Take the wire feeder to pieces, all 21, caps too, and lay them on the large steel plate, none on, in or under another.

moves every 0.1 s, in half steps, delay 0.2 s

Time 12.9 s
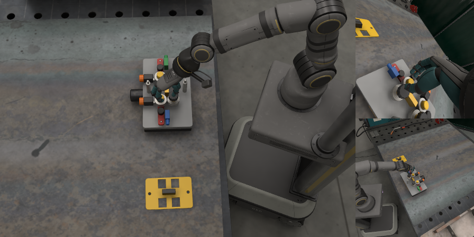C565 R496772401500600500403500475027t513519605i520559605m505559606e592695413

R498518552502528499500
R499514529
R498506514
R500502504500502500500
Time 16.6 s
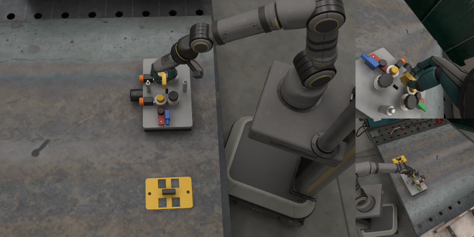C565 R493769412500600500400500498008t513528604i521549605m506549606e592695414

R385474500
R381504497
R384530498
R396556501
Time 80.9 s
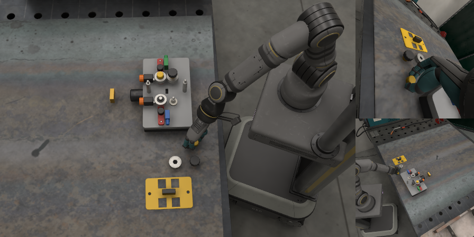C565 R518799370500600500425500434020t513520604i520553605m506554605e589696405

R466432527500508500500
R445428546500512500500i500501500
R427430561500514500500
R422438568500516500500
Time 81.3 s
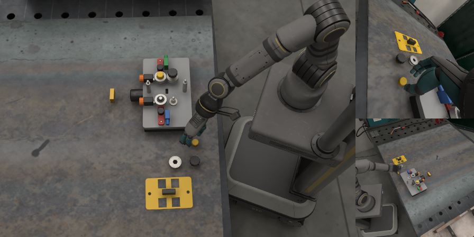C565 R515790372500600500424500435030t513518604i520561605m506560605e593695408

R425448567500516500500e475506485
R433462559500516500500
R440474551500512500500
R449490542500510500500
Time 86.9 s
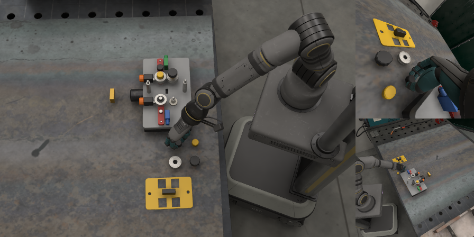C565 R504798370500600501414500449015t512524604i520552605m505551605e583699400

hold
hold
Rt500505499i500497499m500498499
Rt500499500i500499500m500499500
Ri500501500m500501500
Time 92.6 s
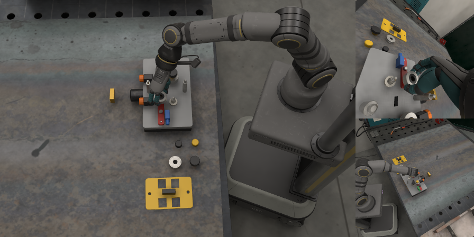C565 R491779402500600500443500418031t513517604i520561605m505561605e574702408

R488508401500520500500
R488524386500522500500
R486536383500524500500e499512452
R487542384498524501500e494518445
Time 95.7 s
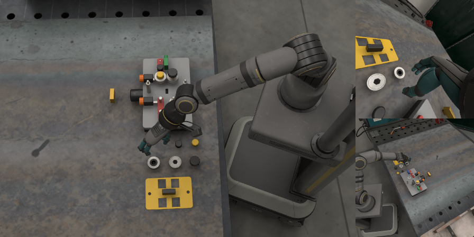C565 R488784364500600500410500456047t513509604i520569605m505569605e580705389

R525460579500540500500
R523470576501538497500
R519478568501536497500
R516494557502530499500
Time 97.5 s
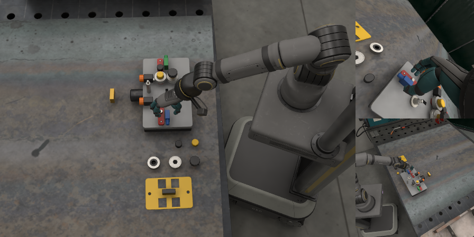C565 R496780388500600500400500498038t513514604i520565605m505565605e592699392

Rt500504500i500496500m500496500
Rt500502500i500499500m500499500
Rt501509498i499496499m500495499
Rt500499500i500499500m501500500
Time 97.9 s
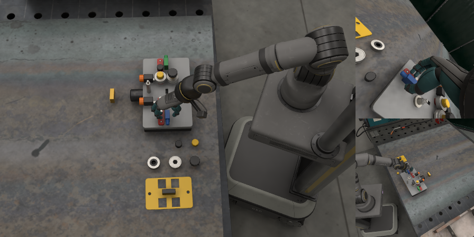C565 R496784388500600500400500498028t513519604i520560605m505560605e591699391

Rt500504499i500497499m500497499
Rt499501501i501497501m500497501
hold
Rt500502501i500497501m500496501
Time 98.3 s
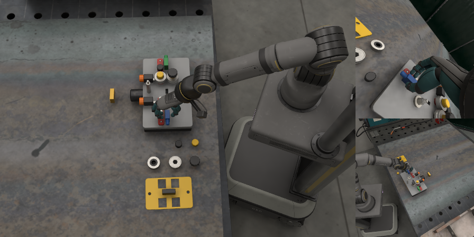C565 R496783388500600500400500498023t513522604i520557605m506558605e591699391

Rt500503501i500494500m500495500
Rt500504500i500493500m500494500
Rt500505500i500493500m500494500
Rt500502500i500497500m500494500
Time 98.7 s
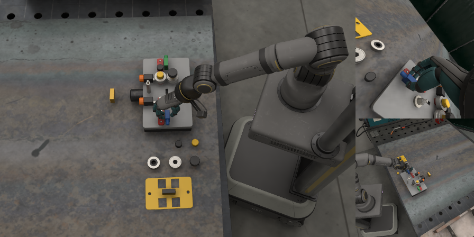C565 R496783388500600500400500498015t513525605i520553606m505553606e591699391

Rt500506498i499496498m500498498
Rt501513496i498494497m500496497
Rt502520492i498491496m499493495
Rt502519493
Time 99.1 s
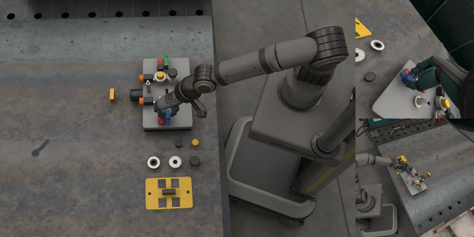C565 R496783388500600500400500498011t513525605i521549606m505549606e591699391

R501498502
R501488502i498490497
R499478503
R498464501
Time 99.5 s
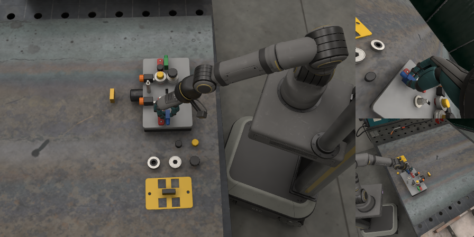C565 R496783388500600500400500498009t513528604i521549605m505549605e591699391

R495458498
R473464482
R451478462
R429500443
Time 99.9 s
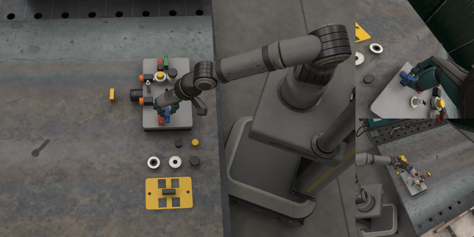C565 R496778388500600500400500498009t513528604i521549606m505549605e593699392

R421518438e438554441
R425532441499500503500e437560446
R436538449
R451544462
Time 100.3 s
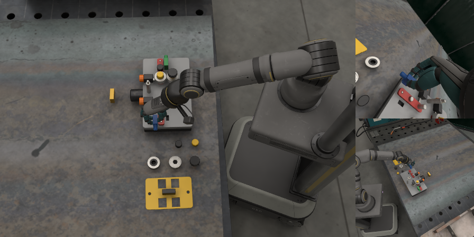C565 R485777379501600501400501498008t512528604i521549606m505549605e585705384

R465548473498500501500
R480548485
R493542495
R498532501
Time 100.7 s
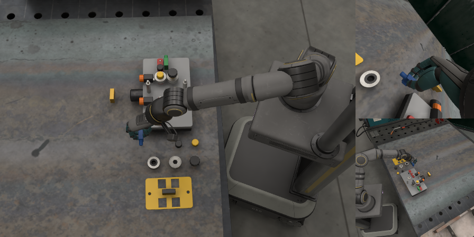C565 R475785370500600500400500498008t512528604i521549606m505549605e576714377

R501522502
R499512503
hold
hold
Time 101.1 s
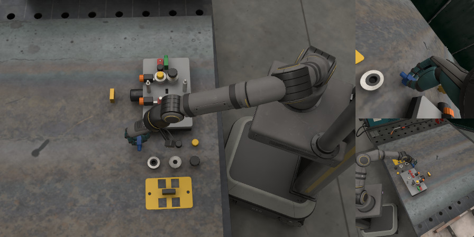C565 R474791369500600500400500498008t512528604i521549606m505549605e573717376

hold
R501500502t501513496i498492497m500494498
Rt500505499i499497499m500498499
Rt500499500i500501500m500501500
Rt500499500i500502500m500501500
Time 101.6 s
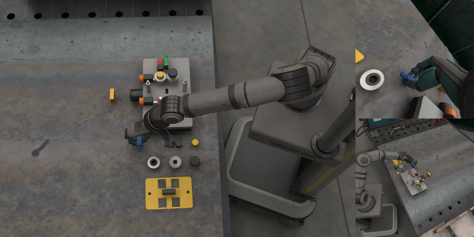C565 R474792370500600500400500498009t512528604i520549606m505549605e573717376

R501498502t500498500i500502500m500502500
R501494502t501498500i500503500m500502500
R501482502t501495500i500507500m500506500
R502468504t501492500i500510500m500509500
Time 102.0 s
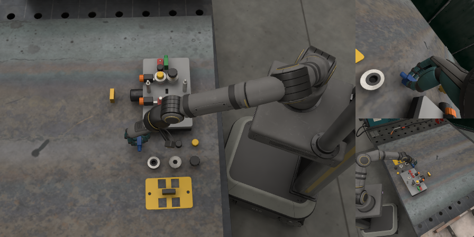C565 R474792369500600500400500498013t512525605i520551606m505551605e573717376

R505450511t500494500
R513438523
R531440545i500501499
R546450569
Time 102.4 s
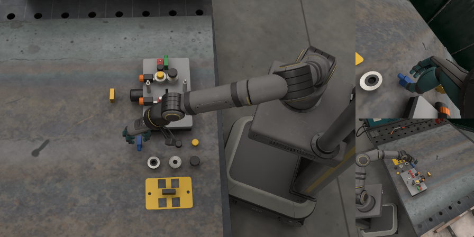C565 R474787370500600500400500498027t513519605i520560606m505559605e575715377

R554464581e548448544
R554478581
R548490572
R544500563
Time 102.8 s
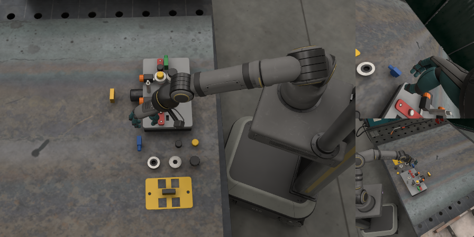C565 R481778380499600500400499498030t513518605i520560605m505561605e582706384

R532510549
R524520537
R512516521
R505508511
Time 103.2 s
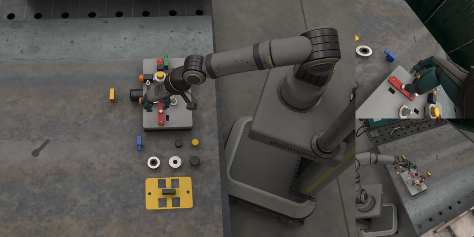C565 R489777392500600500400499498030t513518605i520560605m505561605e588700392

hold
hold
hold
R499512503
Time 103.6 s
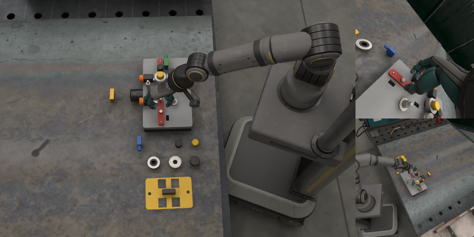C565 R491779394500600500400500498030t513518605i520560605m505561605e588699394

R499526503
R499536503
R500534500
R501528502
R501522502
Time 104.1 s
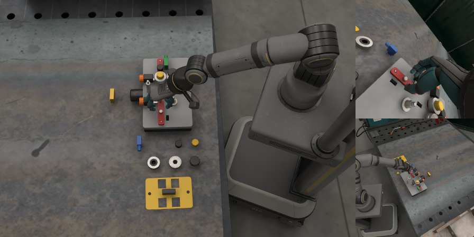C565 R491783394500600500400500498030t513518605i520560605m505561605e586700393

hold
hold
R501502502
hold
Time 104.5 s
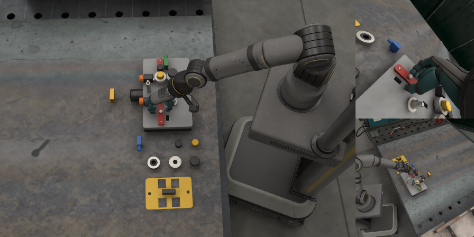C565 R491788394500600500400500498030t513518605i520560605m505561605e585701393

hold
Rt500504500i500498500m500497500
Rt500506500i500496500m500495500
hold
Rt500506500i500496500m500495500
Rt500506500i500496501m500495500
Rt500506500i500496501m500495500
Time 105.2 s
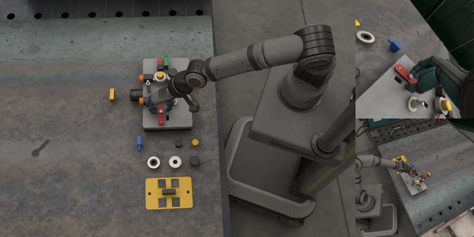C565 R491787394500600500400500498024t513520605i520557605m505557605e585701393

Rt500507499i500495500m501500500
R499502503t500508499i500498499
Rt501507498i499496499m500496499
Rt501514496i499493498m499492497
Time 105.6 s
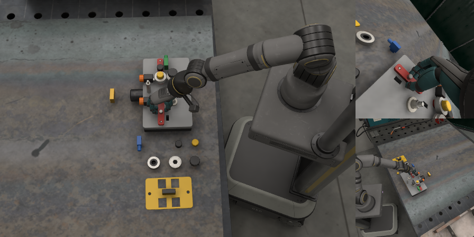C565 R491787394500600500400500498017t513524605i520554606m505554606e584701393

Rt502520493i498489497m499488496
Rt502521492i498489496m499489495
R501500502i498489496
R501490502
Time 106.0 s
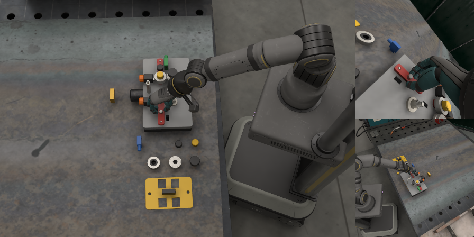C565 R491787394500600500400500498015t513525605i520553606m505553605e584701393

R499478503m500490496
R499462503t502520493
R495456498
R476460483
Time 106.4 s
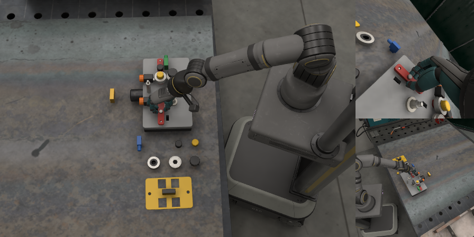C565 R491786394500600500400500498014t513525605i520553605m505552605e585700394

R451470462
R424490443
R409508430e432564437
R405526426
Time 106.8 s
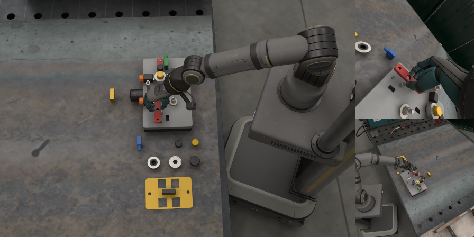C565 R487779391500600500400500498014t513525605i520553605m505552605e585701391

R406536425
R414542432
R426546442
R440550453
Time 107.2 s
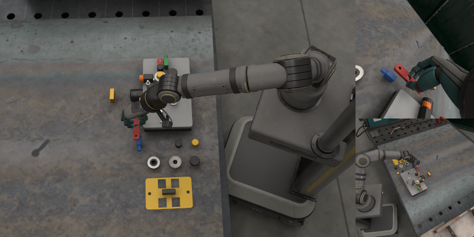C565 R470782378501600500400501498014t513525605i520553605m505552605e572715381

R454552464
R470550479
R484544490
R494534496
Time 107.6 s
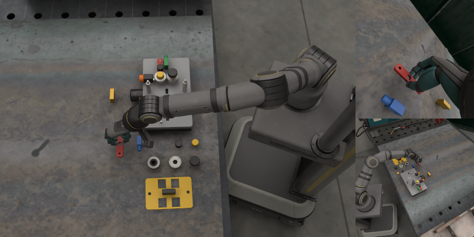C565 R459791368501600500400501498014t513525605i520553605m505552605e561729378

R497526499
R499514503
hold
hold
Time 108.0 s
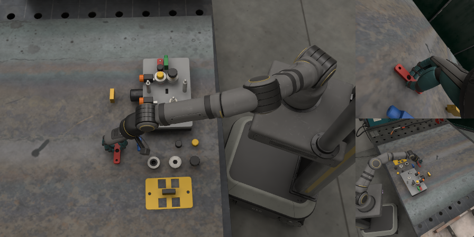C565 R456799367500600500400500498014t513525605i520553605m505552605e559733378

Rt501511497i499495499m500495498
R501504502t499500500i500499500m500499500
Rt500499500i500501500m500501500
R501502502t500498500i500502500m500502500
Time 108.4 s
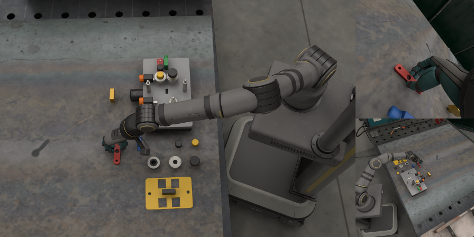C565 R456799367500600500400500498015t513525605i520553606m505553605e558734378

Rt500498500i500502500m500503500
R501498502t500497500i500503500m500503500
R501484502t500491500i500509500m500509500
R502466504t500490499i500510499
R508440507t500494500i500506500
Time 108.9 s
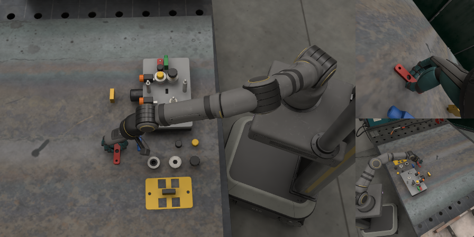C565 R456799367500600500400500498021t513522605i520556606m505556606e558734378

R517426516t500498500m500502500
R542426537t500501500i500499500e546436503
R570438558
R593452573
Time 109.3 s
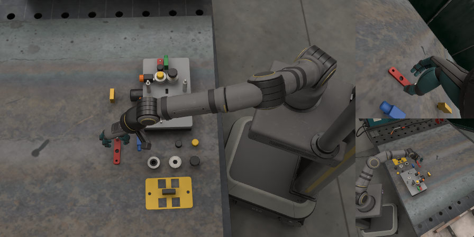C565 R458788368500600500400500498036t512515605i520564606m505563606e561729378

R600462579
R601470580
R599476581
R594484577
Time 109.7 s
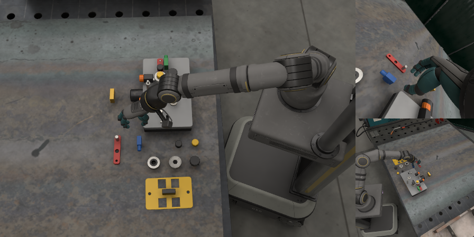C565 R474780381499600499400499498034t513516604i520563605m505563606e574712382

R589488570
R577494563e561462553
R566502555
R552512544
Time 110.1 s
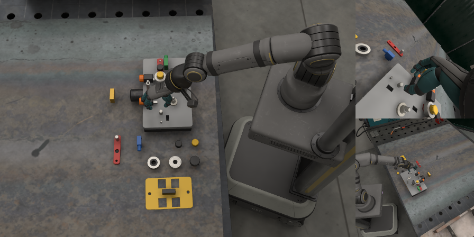C565 R491777394499600499400499498034t513516604i520562605m505563606e588700393

R540518532
R523516520
hold
hold
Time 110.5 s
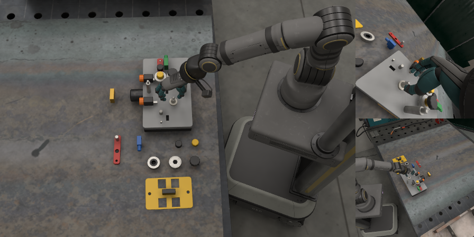C565 R500779401500600500400500498034t513516604i520562605m505563606e595695402

hold
R499512503
R501524502
R499534503
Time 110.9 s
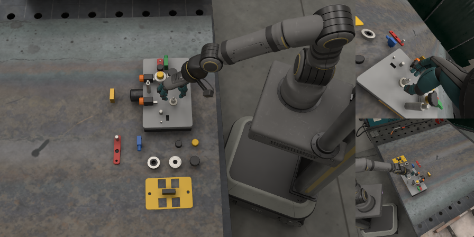C565 R501779402500600500400500498034t513516604i520562605m505563606e596695403

R500534500
R499530503
R501522502
hold
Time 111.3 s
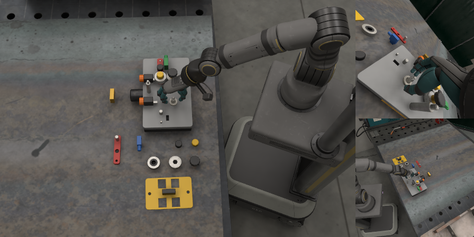C565 R501785402500600500400500498034t513516604i520562605m505563606e593696402

R501504502
hold
hold
Rt500502500i500498500m500497500
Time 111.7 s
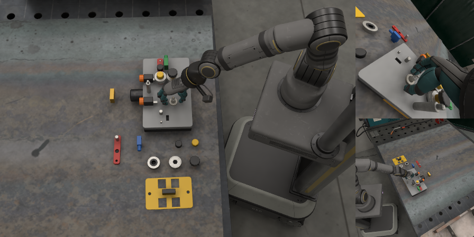C565 R501788402500600500400500498034t513516604i520562605m505563605e592696402

Rt500505500i500495500m500495500
Rm500495500
Rt500504500i500495500m500495500
Rt500504500i500495500m500495500
R498500501t500504500i500495500m500495500
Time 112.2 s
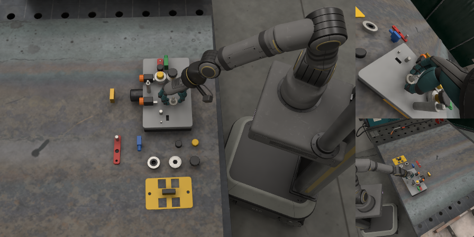C565 R501788402500600500400500498026t513519604i520558605m505559605e592696402

Rt500504500i500497500m500495500
Rt500501500i500499500m500499500
Rt501507498i499497499m500498499
Rt501513496i499494498m500495497
R501498502t502518495i499492498m500493497
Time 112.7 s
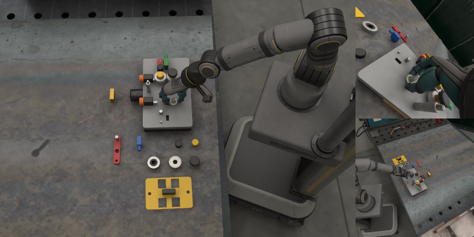C565 R501787402500600500400500498021t513520605i520555606m505554606e591696401

R501490502t501516495
R501478502i498491498m499493498
R498468501t501515496i498491497
R498462501
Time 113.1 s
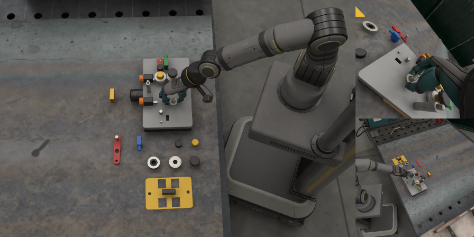C565 R501787402500600500400500498019t513523604i521555605m506554605e592696402

R499460503
R499458498
R494460483
R486466462
